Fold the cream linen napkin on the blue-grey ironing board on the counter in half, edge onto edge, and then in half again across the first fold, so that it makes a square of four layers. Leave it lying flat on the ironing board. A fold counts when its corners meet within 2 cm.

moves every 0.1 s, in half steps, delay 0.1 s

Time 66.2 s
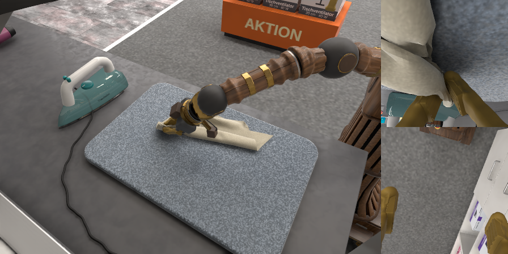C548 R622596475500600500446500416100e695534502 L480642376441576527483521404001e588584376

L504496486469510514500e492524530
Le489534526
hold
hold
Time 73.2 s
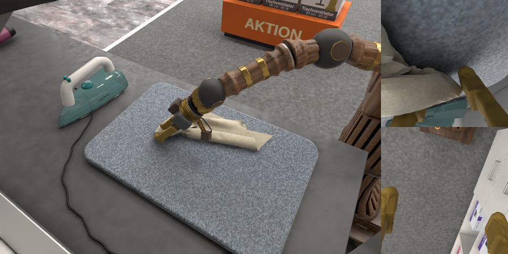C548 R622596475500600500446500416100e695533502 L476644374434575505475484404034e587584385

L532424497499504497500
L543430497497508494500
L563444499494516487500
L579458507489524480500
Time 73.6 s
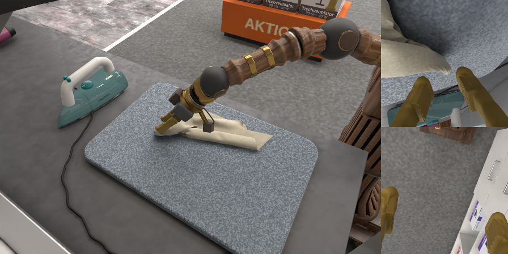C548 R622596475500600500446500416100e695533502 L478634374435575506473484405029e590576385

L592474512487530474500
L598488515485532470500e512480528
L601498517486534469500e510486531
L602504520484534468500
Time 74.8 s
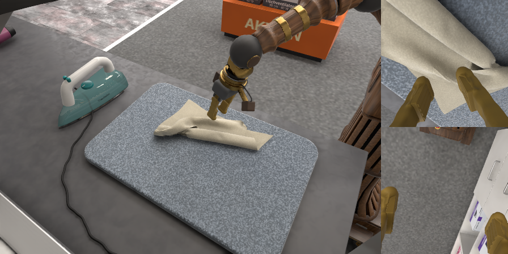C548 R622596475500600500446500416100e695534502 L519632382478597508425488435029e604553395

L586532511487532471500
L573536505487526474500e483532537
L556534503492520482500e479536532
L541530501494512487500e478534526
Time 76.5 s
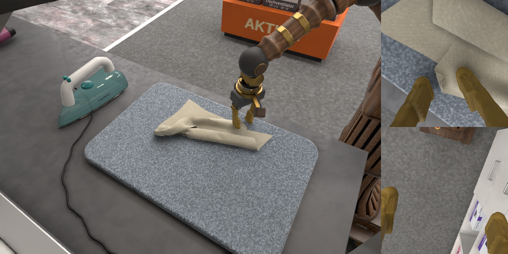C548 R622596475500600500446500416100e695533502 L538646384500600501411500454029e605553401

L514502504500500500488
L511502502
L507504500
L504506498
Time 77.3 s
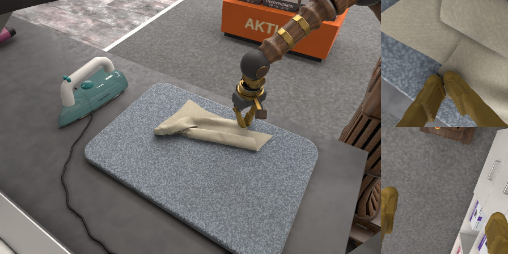C548 R622596475500600500446500416100e695533502 L539648384500600500411500454001e605554402

L499502495
hold
hold
hold
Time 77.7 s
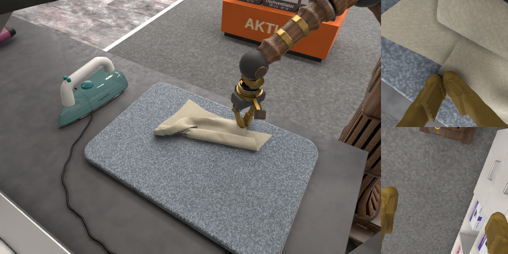C548 R622596475500600500446500416100e695533502 L539648384500600501411500454001e605554402

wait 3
L502490492
L500474484
L497448468e491512499
L497424454
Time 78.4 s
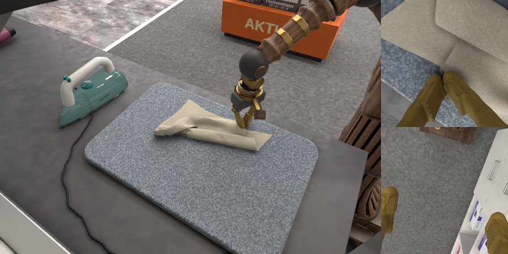C548 R621596475500600500446500416100e695533502 L538646383500600500411500454001e605554401

L494408439
L490402425
L488402410498500499500
L484406400
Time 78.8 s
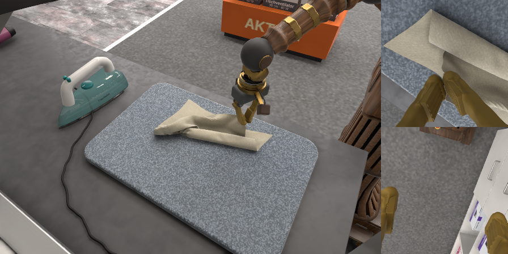C548 R622596475500600500446500416100e695533502 L537633374500600501411500454001e607550397

L479418393
L476430389
L474446390
L475460400
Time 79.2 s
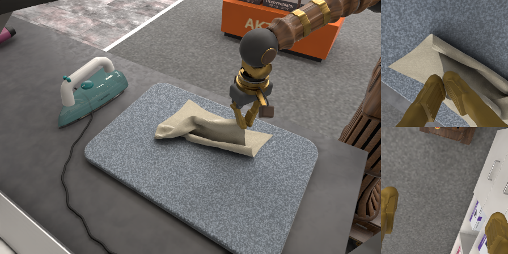C548 R622596475500600500446500416100e695533502 L533620358500600500411500454001e605550386

L477476415
L482486432
L488496449
L494500466
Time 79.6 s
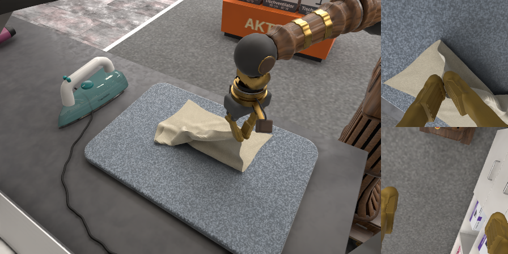C548 R622596475500600500446500416100e695533502 L528616345501600500411501454001e601556374

L499502481
hold
hold
hold
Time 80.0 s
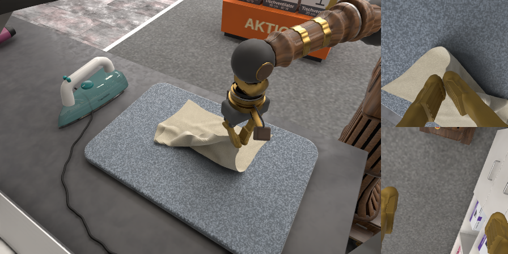C548 R622596475500600500446500416100e695533502 L527616342501600500411500454001e599560370

hold
hold
hold
hold
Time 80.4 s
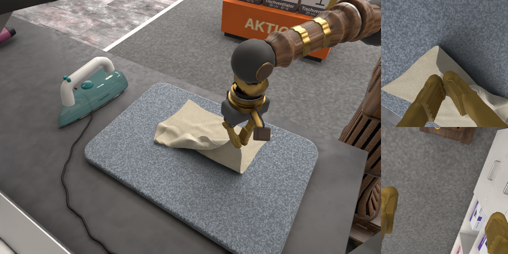C548 R622596475500600500446500416100e695533502 L527616342500600500411500454001e599560370

hold
hold
hold
L519492511500504500500
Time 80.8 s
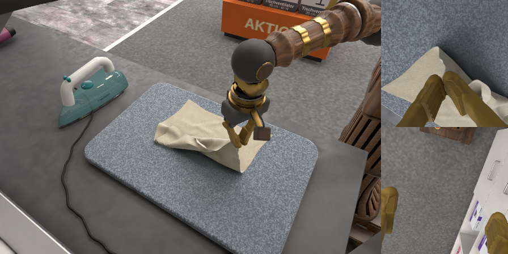C548 R622596475500600500446500416100e695533502 L527616342500600500411500454001e599560370

L533484524502508501500e502490536
L552484542501514503500
L566494557501516503500
L576516569500516500500
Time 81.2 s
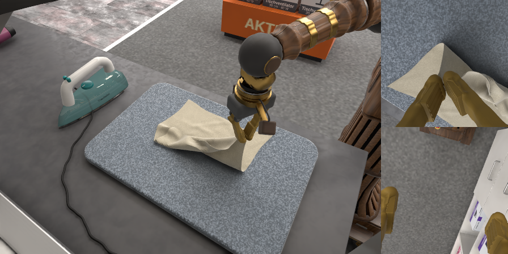C548 R622596475500600500446501416100e695534502 L531615346500600500409500458001e602555374

L580538577500516500500
L577562582498516499500
L572580583498518499500e516488576
L565592579500518500500e502504568
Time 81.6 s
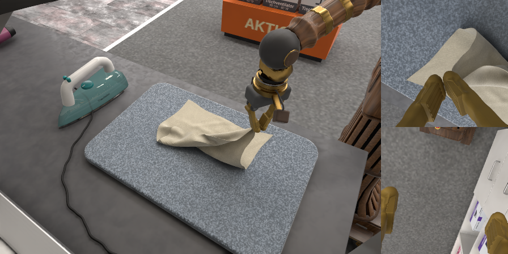C548 R622596475500600500446501416100e695534502 L542621357499600500406499466001e612544384

L557598573501518498500
L549594563501516498500
L542586552500516500500
L533572540500516500500
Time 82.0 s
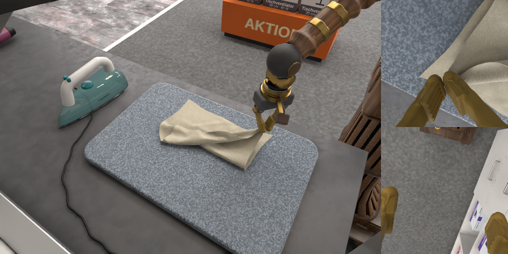C548 R622596475500600500446500416100e695534502 L550636369499600500403499474000e615542392

L524558530500516500500
L515540518
L511526509500508500500
hold
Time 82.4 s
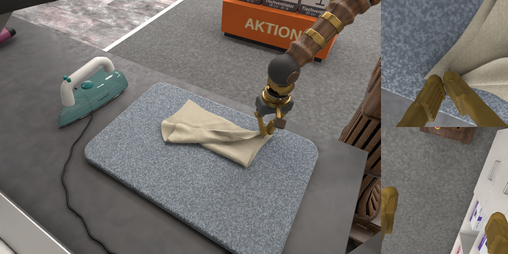C548 R622596475500600500446500416100e695534502 L554645374500600500402500482001e614543394

L504504500
hold
hold
hold
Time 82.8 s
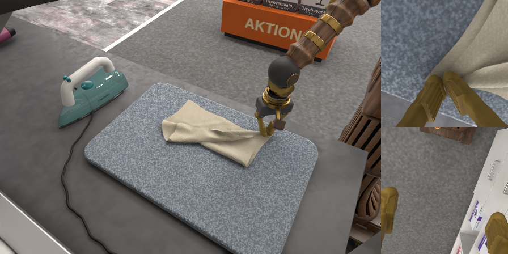C548 R622596475500600500446500416100e695534502 L554646374499600500401499483001e613544393

hold
hold
hold
L502498497
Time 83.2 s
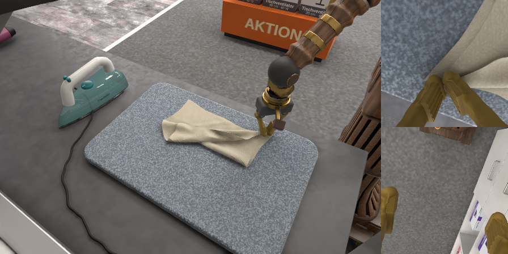C548 R622596475500600500446500416100e695534502 L554646374500600500401499483001e613544393

hold
hold
hold
hold
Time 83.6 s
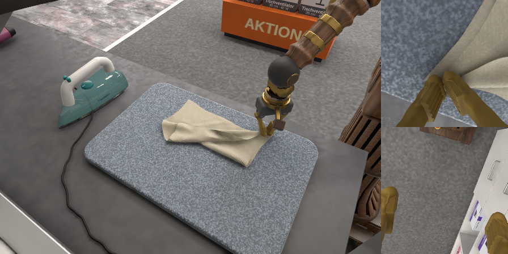C548 R622596475500600500446500416100e695534502 L554646374499600500401499483000e613544393

hold
hold
hold
hold
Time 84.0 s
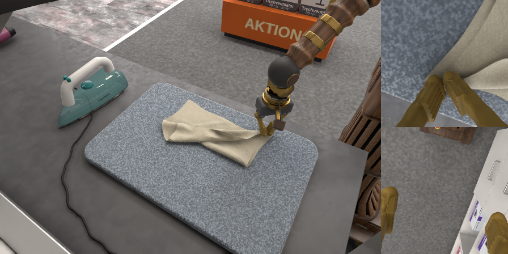C548 R622596475500600500446500416100e695534502 L554646374499600500401499483001e613544393

hold
L502498497
hold
hold
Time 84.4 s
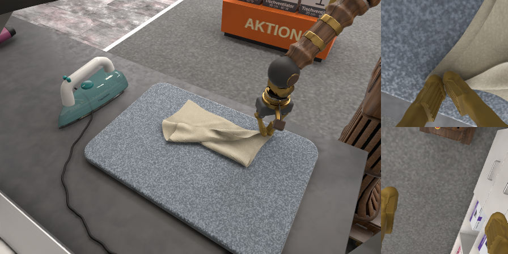C548 R622596475500600500446500416100e695534502 L554646374499600500401499483001e613544393

hold
L510498499500500500519
L514498499
L522500501
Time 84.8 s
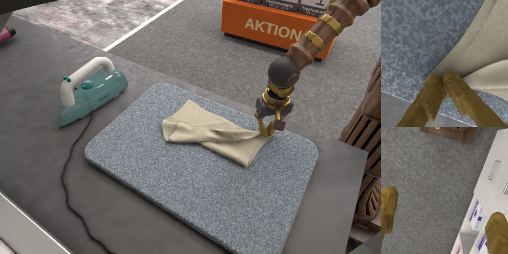C548 R622596475500600500446500416100e695534502 L554646374500600500401500483005e613544393

L527500502
L529502503
L527502502
L522506501
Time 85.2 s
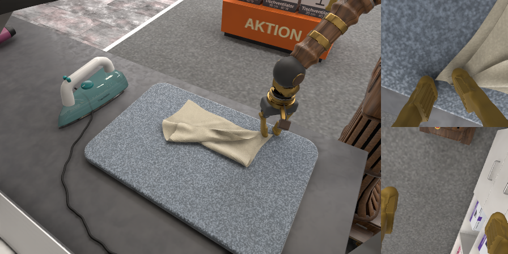C548 R622596475500600500446500416100e695534502 L558646374500600500401500483020e615542393

L516508500
hold
L507504500
L505494499
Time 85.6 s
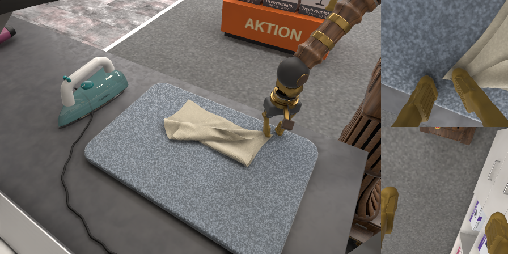C548 R622596475500600500446500416100e695534502 L559647375499600500401499483020e616541393

L505482499501498498480e486514524
L498460499502496501500e493508524
L487440499502492504500e499504522
L461426503508482509500e494506515
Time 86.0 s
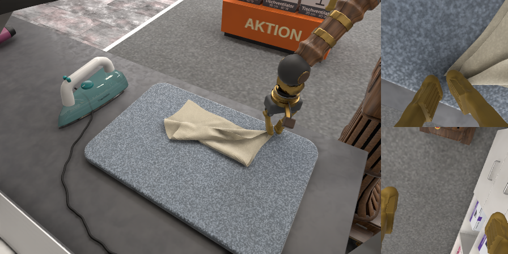C548 R622596475500600500446500416100e695534502 L559644375499600500402499482000e617541394

L433424503513470514500
L406440506517462519500
L385462507517456522500
L373482507517454522500
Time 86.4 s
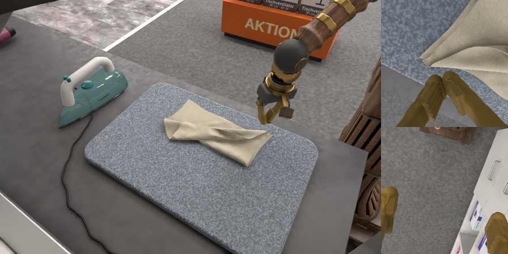C548 R622596475500600500446500416100e695533502 L549634376492599506406494468000e619539394

L368492509517454522500
L366496508519454523500
L366498508518454524500e418586501
L367498506518454524500e419592504
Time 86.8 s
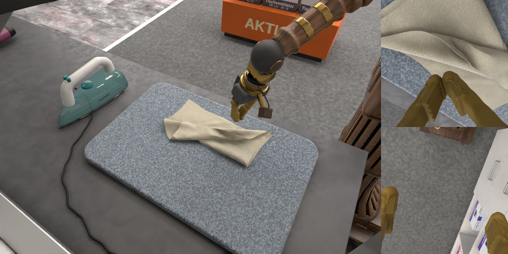C548 R622596475500600500446500416100e695533502 L528632377479597511417489445000e610546391

L367498506518454524500e421600505
L369500507518454524500e421608501
L371504506518454524500e423618497
L385512507516458523500
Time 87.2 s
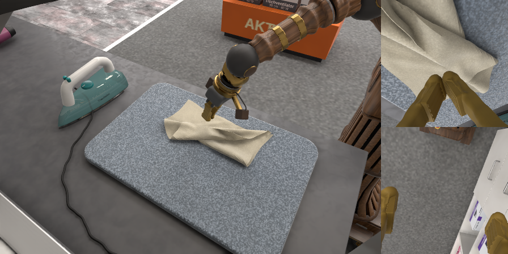C548 R622596475500600500446500416100e695533502 L508632378465593513435486426000e601556390

L401518507515464522500
L424522507511472518500
L447522504507480511500
L469514501505488507500
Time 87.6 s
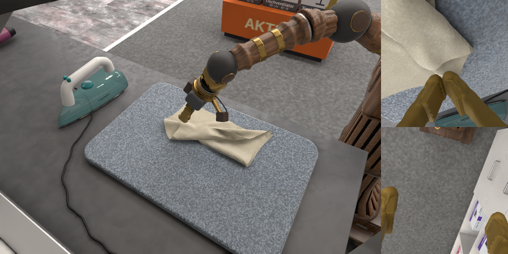C548 R622596475500600500446500416100e695533502 L492635380454588512451486414000e593569389

hold
L501502498
hold
hold
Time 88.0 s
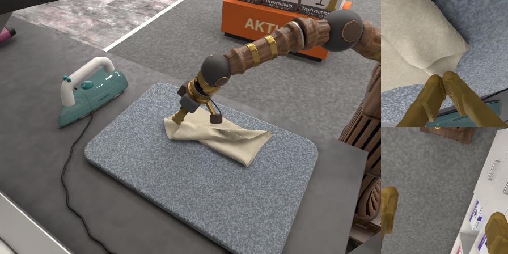C548 R622596475500600500446500416100e695533502 L488636380452587512454487412000e591574388

hold
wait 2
L509498501
hold
hold
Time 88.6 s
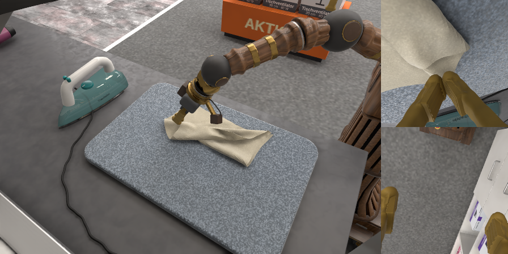C548 R622596475500600500446500416100e695533502 L488637380452587512454486412000e591574388

L516516512
L525534521499502502500
L525544521
L519542511
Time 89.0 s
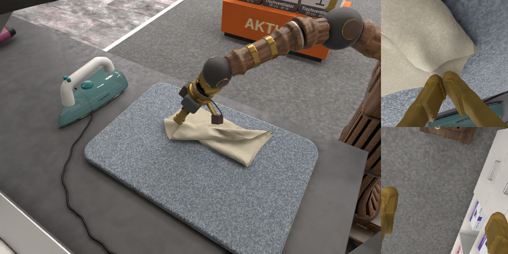C548 R622596475500600500446500416100e695533502 L489640382452587512454486412000e591573389

L512534503
L509528496
L506520497
L505512499
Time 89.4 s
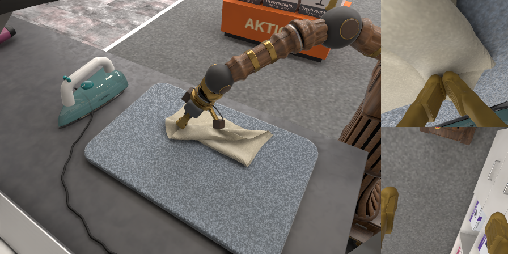C548 R622596475500600500446500416100e695533502 L490645383451587512454486412000e591573391

L503506506
L501502514
L495502529
L490504545
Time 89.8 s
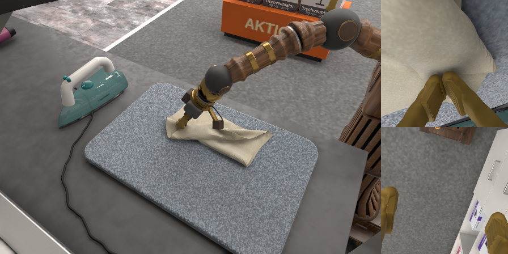C548 R622596475500600500446500416100e695533502 L490646384451587512454486413000e591575391

L490504557
L496504562
L503504567
L509502568
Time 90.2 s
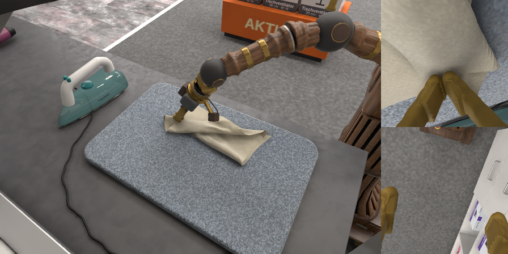C548 R622596475500600500446500416100e695533502 L487646392451587511454485413000e590578394

L516502567
L522502566
L530502564
L534502561e505526551
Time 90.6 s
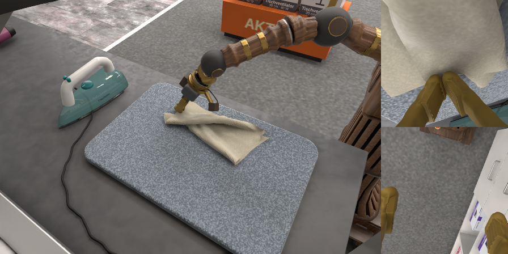C548 R622596475500600500446500416100e695533502 L488646403451587511454485413000e591578400

L533502554
R503498499 L532504544
L527504534
L521504524
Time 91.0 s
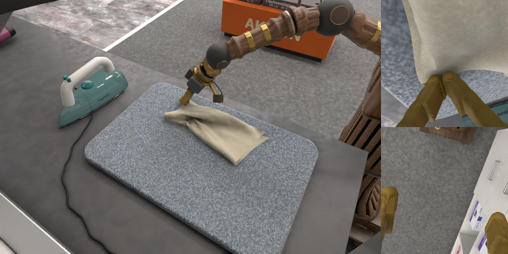C548 R622596475500600500446500416100e695534502 L492646411451586511454485413000e594575408

hold
hold
hold
L509502501
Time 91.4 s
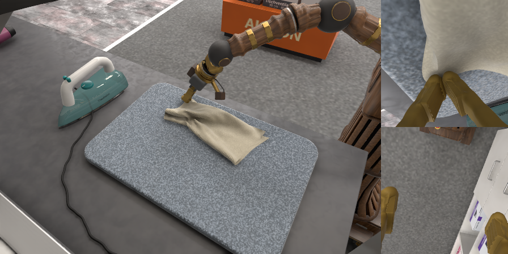C548 R622596475500600500446500416100e695534502 L493646413451586511454485413000e595574410

hold
hold
hold
hold
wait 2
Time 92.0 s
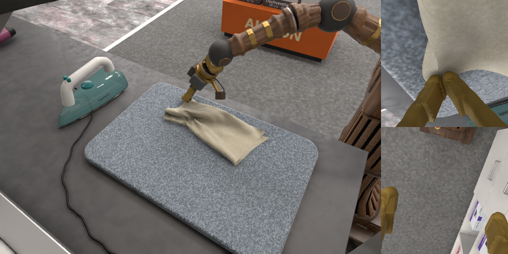C548 R622596475500600500446500416100e695534502 L493646414451586511454485413000e596573410

hold
hold
hold
hold
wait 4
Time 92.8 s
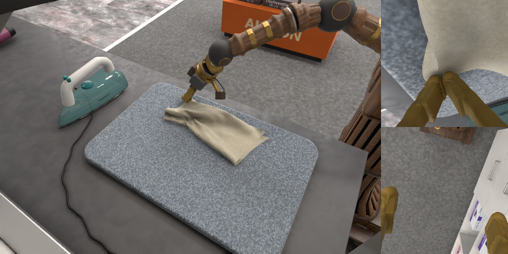C548 R622596475500600500446500416100e695534502 L493646414451586511454485413000e596573410

L506496497
L506488497501498498528
L508484498503490499500
L508480498504480498500
L509480501507468495500
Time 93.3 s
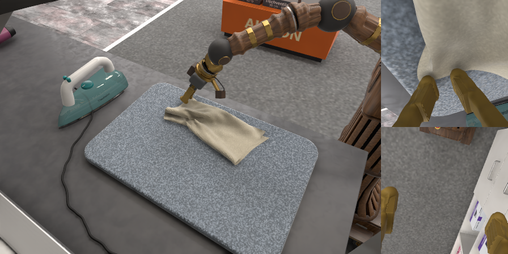C548 R622596475500600500446500416100e695534502 L493645414452587511456486411026e596573410

L509480501508460493500
L511482502508456493500
L512480500508454493500
L513480501508454493500
